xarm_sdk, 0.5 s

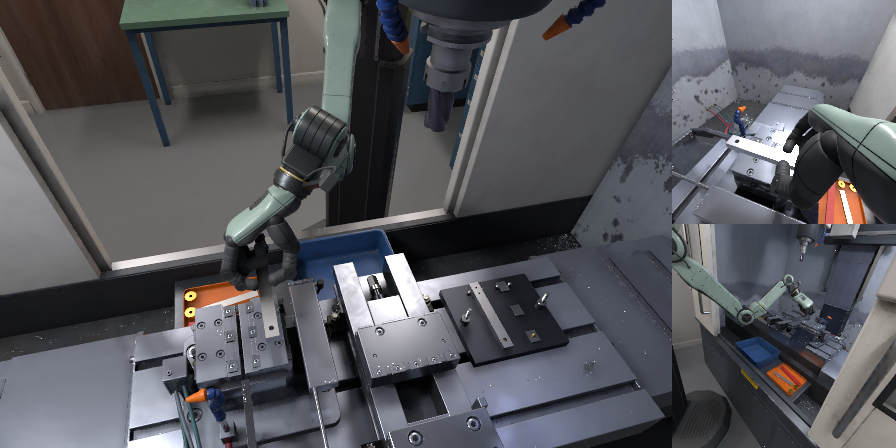R 786 155 1146, 41 31 -86, 60 -80 0, 6, tips 23 38 128, 24 72 131, 8 54 75, -13 52 68. Base. Camera 1119 414 1730, -64 -26 -73, -39 92 2
arm.set_servo_cartesian([786.3, 154.7, 1145.9, 179.8, -31.0, 36.8])
arm.set_gripper_position(41)
arm.move_thumb(22.7, 38.2, 128.1)
arm.move_index(23.9, 72.2, 130.5)
arm.move_middle(8.1, 53.6, 75.3)
arm.move_ring(-13.4, 51.9, 67.8)
base.move(0.0, 0.0, 0.0)

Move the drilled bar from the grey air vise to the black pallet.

arm.set_servo_cartesian([775.8, 161.5, 1154.0, 179.9, -31.9, 36.8])
arm.set_gripper_position(0)
arm.move_thumb(23.4, 47.3, 123.4)
arm.move_index(25.8, 61.4, 125.1)
arm.move_middle(8.1, 53.2, 76.0)
arm.move_ring(-13.4, 52.0, 67.8)
